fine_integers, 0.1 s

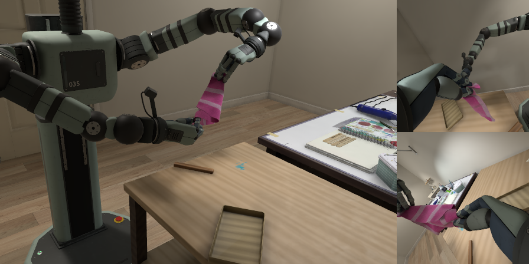R 542 133 234, -46 89 -4, 86 43 -29, 0, tips 12 31 105, 20 41 105, 4 42 106, -10 38 103. L 494 252 337, -35 -43 -83, -41 87 -28, 0, tips 13 -29 105, 21 -39 105, 5 -43 106, -11 -38 102. Camera 1144 -387 544, -69 61 -39, 64 76 5
54215,13288,23410,-10552,-12588,-6154,0,1199,3071,10547,2010,4070,10509,396,4159,10634,-1048,3832,10261,49359,25165,33652,4757,-25995,5220,0,1292,-2911,10526,2077,-3930,10460,530,-4284,10647,-1054,-3821,10224

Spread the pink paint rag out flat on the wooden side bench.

54187,12983,23877,-11685,-13870,-5817,0,1466,5610,9472,1583,2839,9953,406,3359,10219,-1047,3826,10261,49382,26475,31807,6002,-24646,6112,0,1499,-5297,9528,1580,-2875,9969,443,-3429,10200,-1043,-3860,10213
